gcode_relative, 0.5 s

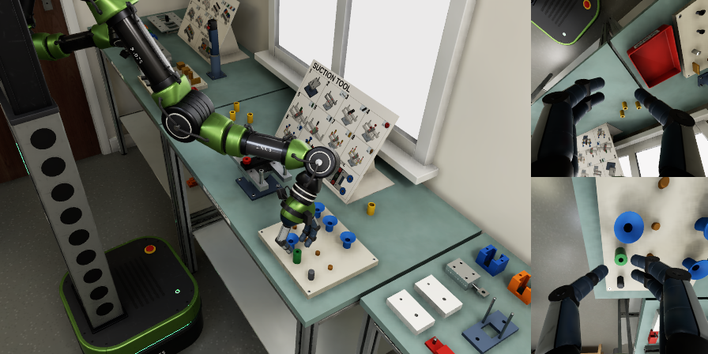R 310 -665 87, 2 -2 -100, 100 2 2, 31, tips 0 -25 145, 12 24 147, -12 24 147. L 319 163 188, 26 -6 -96, 68 71 14, 42, tips 0 30 145, 12 -29 146, -12 -29 146. Base. Camera -211 -1302 970, 43 64 -63, 83 -56 -1

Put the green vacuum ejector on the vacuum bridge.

T1 G91 G1 X-0.6 Y0.1 Z-0.8 A0.1 B0.1 C0.0 S31.0
T2 G91 G1 X0.0 Y0.0 Z0.0 A0.0 B0.0 C0.0 S42.0
